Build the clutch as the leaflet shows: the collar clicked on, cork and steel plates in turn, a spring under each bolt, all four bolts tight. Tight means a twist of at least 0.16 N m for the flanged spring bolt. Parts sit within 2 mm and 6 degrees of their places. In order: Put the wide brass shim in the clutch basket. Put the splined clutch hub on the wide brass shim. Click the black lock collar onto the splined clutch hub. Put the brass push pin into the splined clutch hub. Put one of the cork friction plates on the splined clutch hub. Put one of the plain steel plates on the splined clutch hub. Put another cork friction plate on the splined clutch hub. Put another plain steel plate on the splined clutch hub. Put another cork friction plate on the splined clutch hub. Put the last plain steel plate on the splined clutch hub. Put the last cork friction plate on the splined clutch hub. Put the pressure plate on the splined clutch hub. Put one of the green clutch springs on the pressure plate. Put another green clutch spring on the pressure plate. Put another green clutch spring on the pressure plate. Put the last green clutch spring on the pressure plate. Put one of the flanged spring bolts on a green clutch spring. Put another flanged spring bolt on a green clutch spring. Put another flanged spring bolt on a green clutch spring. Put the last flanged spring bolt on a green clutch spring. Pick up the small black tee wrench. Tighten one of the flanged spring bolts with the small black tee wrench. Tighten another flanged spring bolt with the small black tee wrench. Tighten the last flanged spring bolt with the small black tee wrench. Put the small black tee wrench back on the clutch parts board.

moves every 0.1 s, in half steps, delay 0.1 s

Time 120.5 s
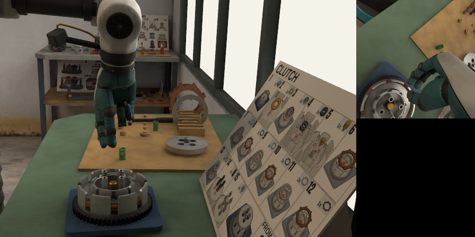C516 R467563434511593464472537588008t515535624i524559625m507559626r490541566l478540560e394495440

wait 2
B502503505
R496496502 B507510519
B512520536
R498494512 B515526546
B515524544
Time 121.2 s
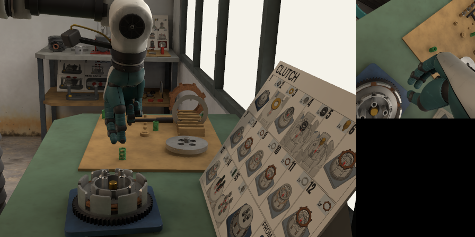C516 R474563450514593466466537586008t515535624i524559625m507559626r490541566l478540560e403495454

B512518532
hold
hold
hold
hold
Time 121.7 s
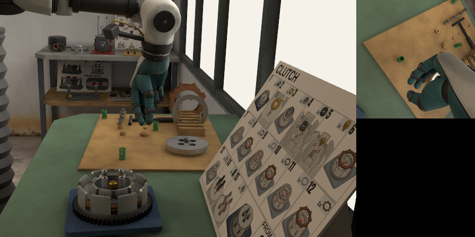C516 R481563470516593466459537583008t515535624i524559625m507559626r490541566l478540560e408495464

hold
hold
hold
hold
hold
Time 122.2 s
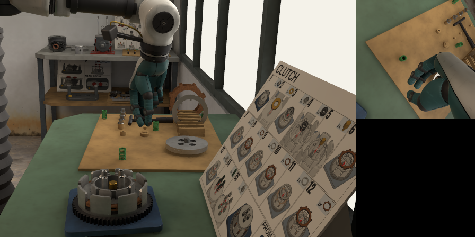C516 R481563470516593466460538583008t515535624i524559625m507559626r490541566l478540560e408495464

R494504501497510500500t500497500i500502500m500502499
R493510505493520502500
R493514512489532504500m500502500
R497514520486542502500
R500512528487550500500
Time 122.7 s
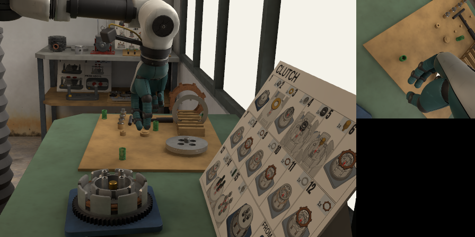C516 R480565471508591459473541587013t515533624i524560625m507561625r490541566l478540560e408499466

R503508535490554497500
R506502543492554494500
R510500549495554491500
R513494554497556488500
R514492560500556487500
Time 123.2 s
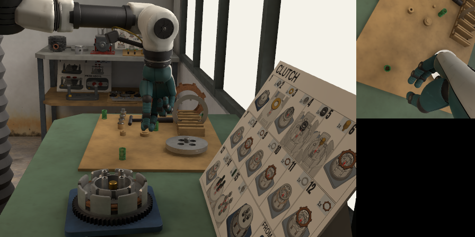C516 R482567480490588453517548586013t515533624i524560625m507561625r490541566l478540560e407505469

R515490565503556487500
R516488569507554485500
R516488574508554483500
R514486575509552482500
R514488575511552480500
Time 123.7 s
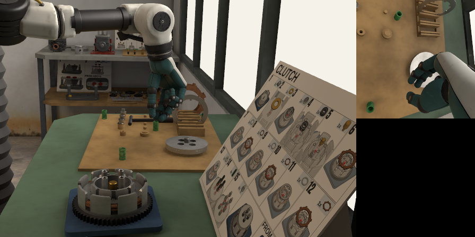C516 R486566498481591464562540568013t515533624i524560625m507561625r490541566l478540560e406512473

R514488575511552480500
R511490576512552479500
R511488573512552479500
R509488569510552477500
R507486565510552477500
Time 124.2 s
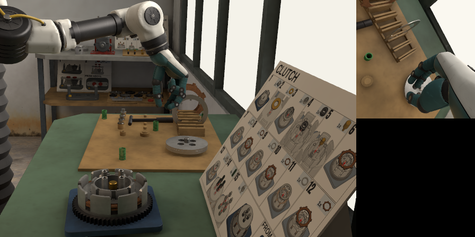C516 R490563517486597482592520535013t515533624i524560625m507561625r490541566l478540560e403525485

R504486559509550479500
R503484554511552480500
R501486550512552482500
R498484547512552482500
R495484545512552482500
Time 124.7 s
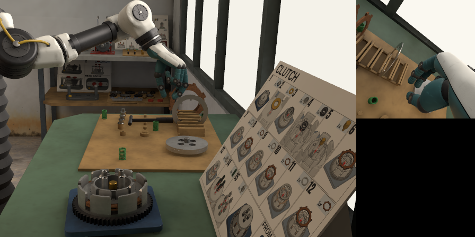C516 R492560532498600496600501490013t515533624i524560625m507561625r490541566l478540560e399536504

R494486543514552483500
R493488541516552482500
R492488539516552482500
R490488538515550484500
R490490538516550482500
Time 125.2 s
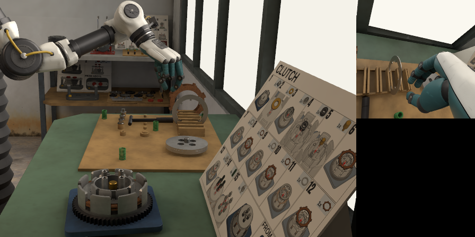C516 R492558543514599506584491446013t515533624i524560625m507561625r490541566l478540560e395540523

R490490538516550482500
R489492540518550481500
R488490541519550479500
R486492543519550479500
R485490544517548478500
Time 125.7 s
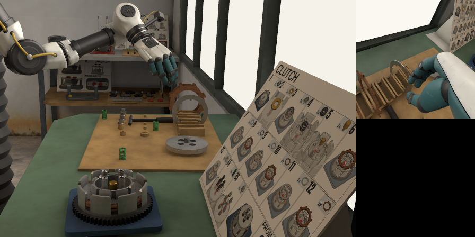C516 R490556554535593511550491414013t515533624i524560625m507561625r490541566l478540560e392540539

R487490546517548475500
R488492544517544475500
R490492541514538476500
R494498533511528480500
R500504523508520486500
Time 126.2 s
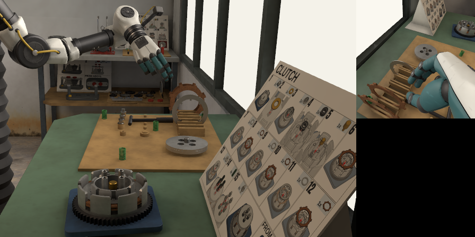C516 R489554565557582505513498401013t515533624i524560625m507561625r490541566l478540560e390536552

R510514513505512494500
R516520505
R510514500
R502504501
hold
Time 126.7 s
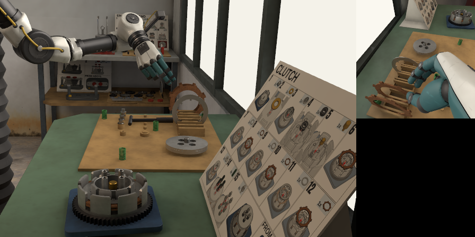C516 R492558567560580503505500400013t515533624i524560625m507561625r490541566l478540560e392534553

hold
R497496500
hold
hold
R500496500
hold
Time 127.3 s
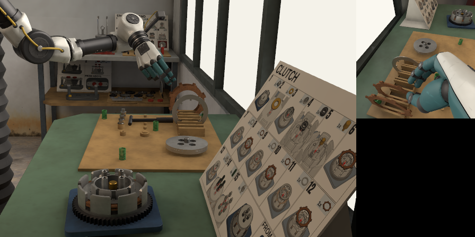C516 R492558567560580503506500400013t515533624i524560625m507561625r490541566l478540560e392534553

R498496499
hold
hold
hold
R506508502500500497500
R514520501
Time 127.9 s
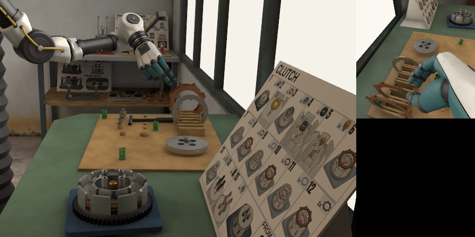C516 R492559567561579503506500400013t515533624i524560625m507561625r490541566l478540560e393534553

R519524502
R517522501
R514518501
R512516502
hold
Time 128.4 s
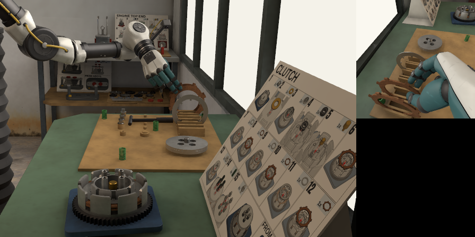C516 R497565567561579503506500400013t515533624i524560625m507561625r490541566l478540560e396532554

R500500500
hold
hold
R497496500t500504500i500495500m500495500
hold
Ri500495500m500494500
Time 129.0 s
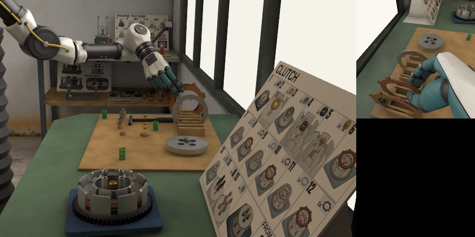C516 R498566567561579503506500400008t515535624i524557626m507558626r490541566l478540560e396532554

Rt500504501i500494500m500494500
Ri500495500m500494500
Rt500504500i500495500
Ri499497499m499498499
Rt501511496i498495498m499495497r500500498l501500499
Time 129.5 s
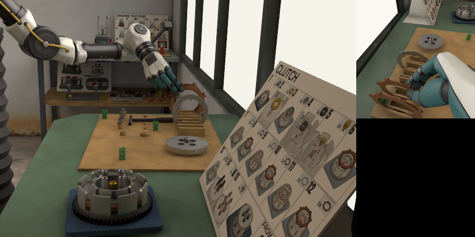C516 R498566567561579503506500400000t515537625i524552626m507553626r490541566l478540560e396532554

Rt502518493i497492496m499492495r500500497l501500497
Rt502520492i497491496m499491495
Ri498490496m499490495r500500497
Rr500500497l501500498
Rl501500498
Rr500500497l500500498
Rl500500498
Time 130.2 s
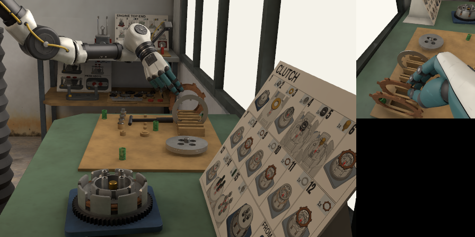C516 R498566567561579503506500400000t515539624i525552626m506552626r490540560l479540555e396532554

R496494502
Rr500501497l500501498
hold
hold
R496486502r499501499l500501499
R496476502
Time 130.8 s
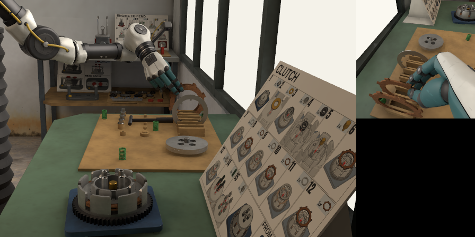C516 R497565567561579503506500400000t514539624i525552626m506552626r490541557l478541552e396532554

R497460500
R496452499500498500500r500502499l500501499
R494448495496494505500
R492450488494490511500
R488458480489482520500
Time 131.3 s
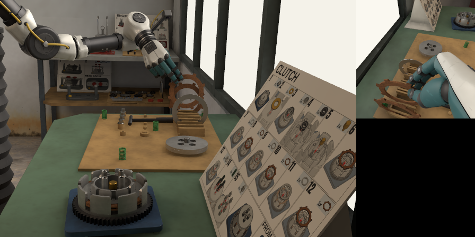C516 R497554566558581504510498400000t514539624i525551626m506552626r490543556l478542551e397532553

R483466474484474526500
R478474467481468531500
R474480462481462533500
R474484459480460535500
R475488457481458533500
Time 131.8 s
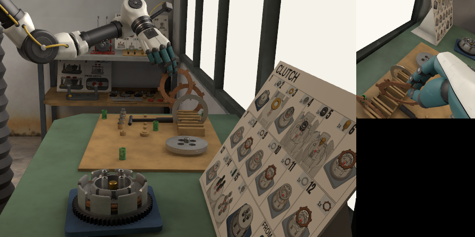C516 R491549558533594504540490409000t514539624i525551626m506552626r490543556l478542551e397535546

R475490457479458532500
R476492456481456531500
R479494453481456531500
R480496448482456529500
R481496444480454528500
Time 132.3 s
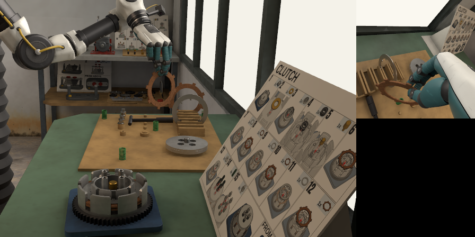C516 R484549545505600495574493433000t514539624i525551626m506552626r490543556l478542551e398537533

R483498441480454528500
R488498434480454528500
R490498429482454526500
R494500421483454528500
R493502413481456531500
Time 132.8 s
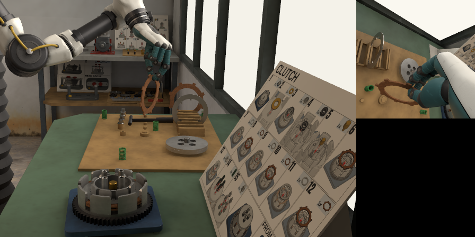C516 R481549527486596477595506469000t514539624i525551626m506552626r490543556l478542551e401536511

R495502404479458532500i496490496
R494500401481460533500
R494500395481460536500
R493500393480462538500
R491500393480464538500
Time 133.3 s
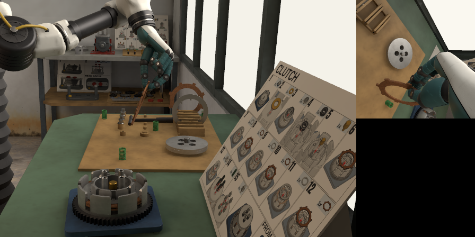C516 R479550499470583453594534500000t514539624i523552626m506552626r490543556l478542551e404522483

R489498394480466538500
R490498397482464539500
R489500402483464538500
R487504408483462538500
R487506413484462536500
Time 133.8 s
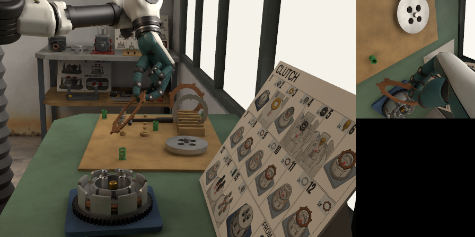C516 R476551472464562430573565520000t514539624i522552626m506552626r490543556l478542551e404506467

R489508414484460536500
R489508417484460536500
R486512418486458537500
R488514419487458536500
R487516420487460536500
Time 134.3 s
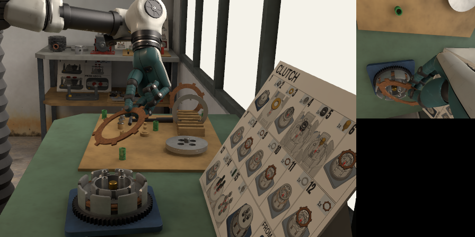C516 R474553449477542412538587531000t514539624i522552626m506552626r490543556l478542551e403501463

R486520425489462537500
R485524435491466534500
R488528447492472527500
R491532467495482516500
R493532487498490509500
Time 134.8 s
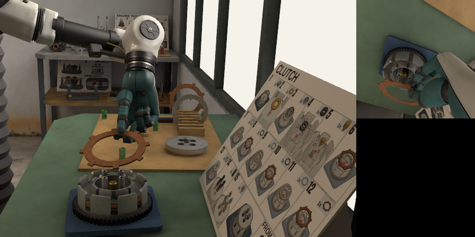C516 R472561433491531405506595530000t514539624i522552626m506552626r490543556l478542551e401506464

R496518499
hold
hold
hold
R497504500507500498500
R494514501512502497500
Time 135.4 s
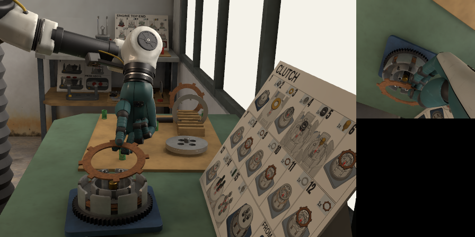C516 R472564433493531405504595531000t514539624i522552626m506552626r490543556l478542551e400508465

R493516499511502496500
R494512501507502498500
R496510502
R498510503
R498506503
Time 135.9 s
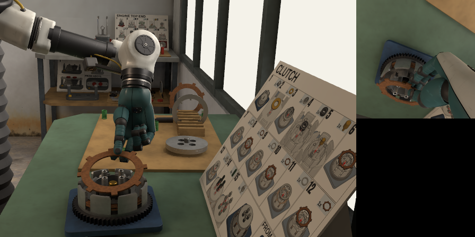C516 R471569432492538408506593537000t514539624i522552626m506552626r490543556l478542551e400508465

hold
hold
hold
Rt501509497i500495498m500495498
R498494503t501500500i500499500m500499500
Rt500498500i500502500m500502500
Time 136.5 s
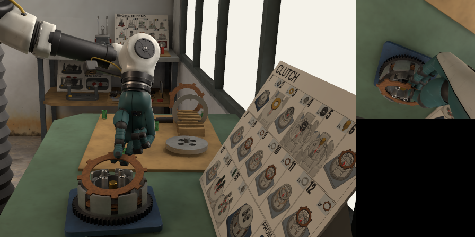C516 R471569433492538408506593537000t514538625i523552626m506553626r490543556l478542551e400509466

R499496504t500496500i499504500m500504500
R498496512t500496499i500509500m500507499r500499502l500499501
R498496522i500506499r500496504l501498505
R499496527t501499500i501503500m500503500r500499505l500498503
R499496530501500498500r500499503l501498505
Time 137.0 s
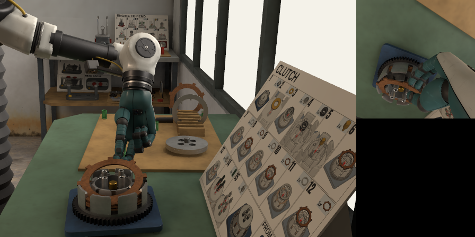C516 R472569436492538408506593537011t514534624i523559625m506560625r490541559l478540554e400510467

R502494540502502497500m500499500r500500506l500500503
R503492551502506494500t500501500
R508492567505518484500l500500502
R511490576508528473500r500500502
R514488575511536467500
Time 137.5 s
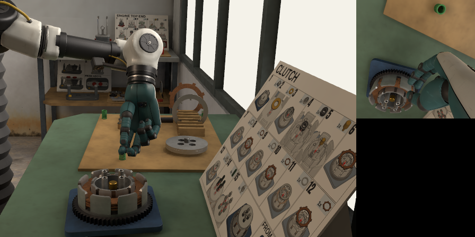C516 R473569450487542410521590539009t515535624i523559626m506559625r490540565l478540558e401514471

R514490572513540464500l501500501
R513492567514542463500
R513492561516542464500
R514494560519542464500l500499501
R514496560520544465500
